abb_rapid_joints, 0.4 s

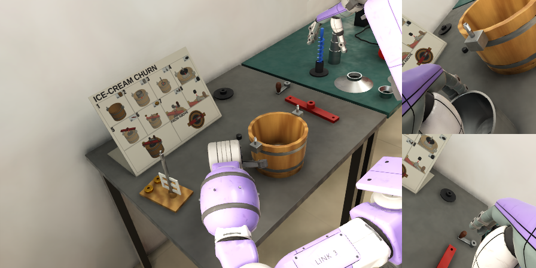R joints 133 44 -45 101 -109 114 -136, 540 -214 1076, 0 0 -100, 100 0 0, 96, tips 15 -12 123, 21 106 124, 4 106 125, -13 107 122. L joints 102 78 -52 119 92 -67 0, 490 257 866, 0 0 -100, -77 64 0, 77, tips 15 -1 124, 24 -93 125, 6 -93 125, -10 -40 63. Torso joints 245. Base. Camera -17 679 1557, 66 -44 -61, -64 -76 -14
T_ROB_R: MoveAbsJ [133.1,44.3,-45.5,101.3,-109.0,114.1,-135.8], vmax, fine, tool0;
T_ROB_R: g_MoveTo 96.0;
T_ROB_R: Set_thumb [14.9,-12.0,123.1];
T_ROB_R: Set_index [21.1,105.6,124.2];
T_ROB_R: Set_middle [3.9,106.3,125.3];
T_ROB_R: Set_ring [-12.6,106.7,121.6];
T_ROB_L: MoveAbsJ [101.8,77.6,-52.1,119.1,91.6,-66.8,-0.1], vmax, fine, tool0;
T_ROB_L: g_MoveTo 77.2;
T_ROB_L: Set_thumb [15.4,-0.8,124.5];
T_ROB_L: Set_index [23.7,-92.9,125.2];
T_ROB_L: Set_middle [5.9,-93.1,125.1];
T_ROB_L: Set_ring [-9.8,-40.3,62.7];
Set_torso [245.1];
Set_base [0.0,0.0,0.0];

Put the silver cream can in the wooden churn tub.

T_ROB_L: MoveAbsJ [102.3,77.4,-51.7,119.0,92.0,-67.6,0.0], vmax, fine, tool0;
T_ROB_L: g_MoveTo 62.3;
T_ROB_L: Set_thumb [15.5,-23.4,124.2];
T_ROB_L: Set_index [22.8,-82.8,125.6];
T_ROB_L: Set_middle [5.9,-81.3,124.3];
T_ROB_L: Set_ring [-9.8,-40.8,58.2];
